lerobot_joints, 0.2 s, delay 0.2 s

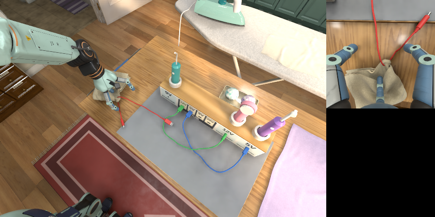R joints -18 57 79 -29 44 -105, 584 111 39, 9 -30 -95, -81 54 -25, 116, tips 0 -66 147, 57 32 146, -59 31 147. Torso joints 322. Base. Camera 364 -270 661, 37 25 -89, 51 -86 -3
{"j1.pos": -18.1, "j2.pos": 57.4, "j3.pos": 79.0, "j4.pos": -28.6, "j5.pos": 44.1, "j6.pos": -105.3, "grip.pos": 82, "thumb_x.pos": 0.0, "thumb_y.pos": -65.9, "thumb_z.pos": 146.7, "index_x.pos": 57.1, "index_y.pos": 32.5, "index_z.pos": 146.4, "middle_x.pos": -58.5, "middle_y.pos": 31.2, "middle_z.pos": 146.7, "t1.pos": 321.9, "forward.pos": 0.0, "left.pos": 0.0, "turn_left.pos": 0.0}

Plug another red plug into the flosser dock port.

{"j1.pos": -18.7, "j2.pos": 58.3, "j3.pos": 78.0, "j4.pos": -29.0, "j5.pos": 45.2, "j6.pos": -105.0, "grip.pos": 85, "thumb_x.pos": 0.0, "thumb_y.pos": -65.9, "thumb_z.pos": 146.7, "index_x.pos": 56.9, "index_y.pos": 32.5, "index_z.pos": 146.4, "middle_x.pos": -60.2, "middle_y.pos": 42.0, "middle_z.pos": 145.3, "t1.pos": 321.6, "forward.pos": 0.0, "left.pos": 0.1, "turn_left.pos": 0.0}
